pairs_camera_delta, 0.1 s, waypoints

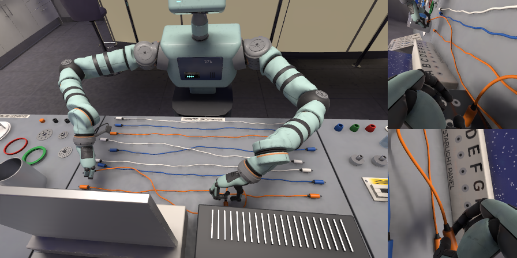R -367 158 669, -34 73 59, 39 68 -62, 3, tips 19 27 90, 15 47 91, 6 38 52. L 93 211 559, 1 91 40, 99 4 -9, 14, tips 14 -21 90, 14 -58 92, 5 -37 62. Base. Camera 634, -6 -65 -75

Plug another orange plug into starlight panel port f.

R: position x=+15 y=+3 z=-15 rotation rx=-0.8 ry=-5.9 rz=-6.9 grip=-3 thumb thumb_x=-1 thumb_y=+11 thumb_z=-4 index index_x=+2 index_y=-9 index_z=-5 middle middle_x=+0 middle_y=-1 middle_z=+1 | L: position x=+0 y=+0 z=+0 grip=+1 thumb thumb_x=+0 thumb_y=+1 thumb_z=+0 index index_x=+0 index_y=+0 index_z=+0 middle middle_x=+0 middle_y=+0 middle_z=+0 | base forward=+0 left=+0 turn_left=+0.0
